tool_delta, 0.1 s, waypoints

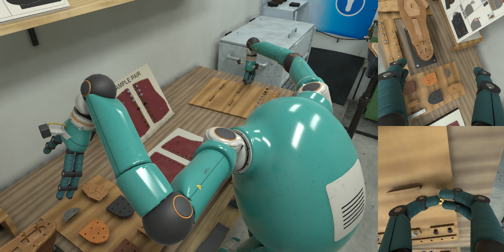R 345 760 1483, 0 100 0, 56 0 83, 1, tips 0 -11 129, 12 5 130, -12 9 131. L -319 482 489, -54 82 -18, -55 -19 81, 126, tips 0 75 145, 12 -74 147, -12 -74 147. Base. Camera 1611, 0 58 81, 100 0 0

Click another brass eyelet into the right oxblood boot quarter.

R499487473501500501499t500502499i500500500m500497499 L500500500500500500500 B500500500
